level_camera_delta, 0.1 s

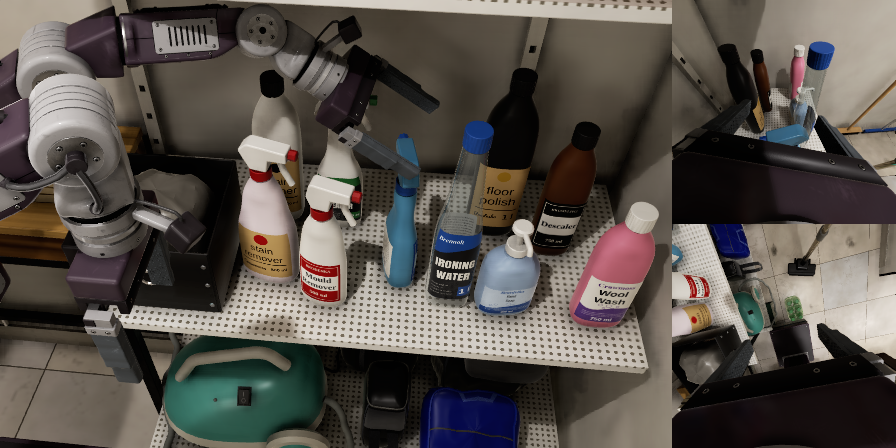R -202 597 395, 0 100 0, -10 0 -99, 110. L 115 624 720, 82 55 -14, -29 20 -94, 110. Camera 913, 0 75 66, 100 0 0

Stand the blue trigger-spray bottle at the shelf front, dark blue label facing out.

R500500500500500500500 L501505500500499501500
